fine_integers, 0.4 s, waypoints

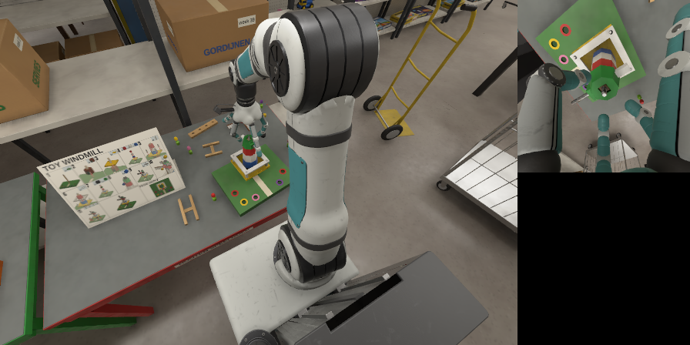R 532 -76 289, 0 -2 -100, 19 -98 2, 64, tips 0 -40 147, 108 -36 133, 24 33 147, -24 32 147, -113 -37 129. Base. Camera 4 154 888, 49 -25 -83, -46 -89 0
53228,-7610,28880,31099,3055,25,6384,0,-3971,14666,10844,-3555,13314,2366,3258,14723,-2352,3209,14701,-11266,-3660,12918,0,0,0

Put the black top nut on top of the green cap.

53204,-7576,29546,31104,3056,-14,6398,0,-3982,14665,11308,-3661,12867,2381,3261,14717,-2351,3224,14695,-11296,-3695,12886,5,6,-1
